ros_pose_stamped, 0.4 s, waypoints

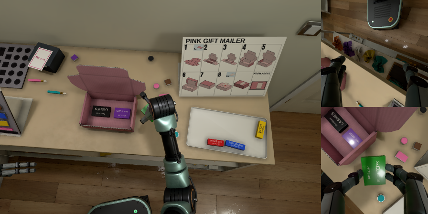R 556 -316 117, 27 13 -95, 57 -82 5, 47, tips 0 -33 145, 12 31 146, -12 31 146. L 419 241 88, -1 -46 -89, 1 89 -46, 126, tips 0 75 145, 12 -74 147, -12 -74 147. Base. Camera 252 -298 1004, 34 -6 -94, -19 -98 0
right_pose: {position: {x: 0.5564, y: -0.3163, z: 0.1169}, orientation: {x: -0.942, y: -0.298, z: -0.152, w: 0.022}}
right_gripper: {position: 0.0469}
right_thumb: {thumb_x: 0.0000, thumb_y: -0.0329, thumb_z: 0.1453}
right_index: {index_x: 0.0115, index_y: 0.0309, index_z: 0.1464}
right_middle: {middle_x: -0.0115, middle_y: 0.0312, middle_z: 0.1462}
left_pose: {position: {x: 0.4186, y: 0.2413, z: 0.0882}, orientation: {x: -0.008, y: -0.971, z: 0.239, w: 0.003}}
left_gripper: {position: 0.1261}
left_thumb: {thumb_x: 0.0000, thumb_y: 0.0748, thumb_z: 0.1454}
left_index: {index_x: 0.0115, index_y: -0.0737, index_z: 0.1466}
left_middle: {middle_x: -0.0115, middle_y: -0.0743, middle_z: 0.1468}
base: {forward: 0.0000, left: 0.0000, turn_left: 0.000}

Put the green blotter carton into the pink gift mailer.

right_pose: {position: {x: 0.6075, y: -0.1750, z: 0.1171}, orientation: {x: -0.874, y: -0.478, z: -0.088, w: 0.001}}
right_gripper: {position: 0.0322}
right_thumb: {thumb_x: 0.0000, thumb_y: -0.0222, thumb_z: 0.1433}
right_index: {index_x: 0.0115, index_y: 0.0219, index_z: 0.1445}
right_middle: {middle_x: -0.0115, middle_y: 0.0231, middle_z: 0.1445}
left_pose: {position: {x: 0.4185, y: 0.2418, z: 0.0880}, orientation: {x: -0.008, y: -0.971, z: 0.239, w: 0.003}}
left_thumb: {thumb_x: 0.0000, thumb_y: 0.0747, thumb_z: 0.1455}
left_index: {index_x: 0.0115, index_y: -0.0736, index_z: 0.1467}
left_middle: {middle_x: -0.0115, middle_y: -0.0742, middle_z: 0.1469}
base: {forward: 0.0001, left: 0.0000, turn_left: 0.000}
